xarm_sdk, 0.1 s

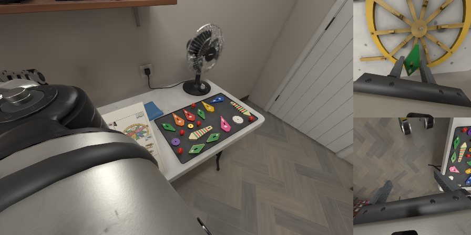R 384 -120 1138, 0 0 -100, 0 100 0, 110. L -30 750 822, 0 0 -100, -86 50 0, 41. Base. Head 49 46. Camera 93 61 1269, 46 52 -72, 75 -66 0
right.set_servo_cartesian([384.5, -120.5, 1138.3, -180.0, 0.0, 180.0])
right.set_gripper_position(850)
left.set_servo_cartesian([-30.0, 750.2, 821.5, 179.9, -0.2, -120.2])
left.set_gripper_position(315)
base.move(0.0, 0.0, 0.0)
head.move(48.7, 45.9)

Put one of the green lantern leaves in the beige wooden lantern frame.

left.set_servo_cartesian([-30.7, 749.5, 818.5, 179.9, -0.2, -120.2])
left.set_gripper_position(239)
base.move(0.2, 0.0, 0.0)
head.move(48.6, 45.9)
